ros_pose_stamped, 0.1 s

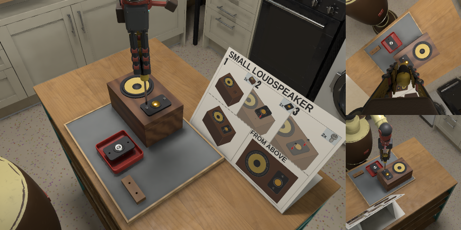R 556 -136 313, 0 0 -100, 74 68 0, 30. Camera 120 -608 803, 52 43 -74, 64 -77 0
pose: {position: {x: 0.5564, y: -0.1360, z: 0.3131}, orientation: {x: -0.401, y: -0.916, z: -0.001, w: 0.001}}
gripper: {position: 0.0302}

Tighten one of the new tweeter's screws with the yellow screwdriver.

pose: {position: {x: 0.5560, y: -0.1361, z: 0.3132}, orientation: {x: -0.402, y: -0.916, z: 0.000, w: 0.001}}
gripper: {position: 0.0213}
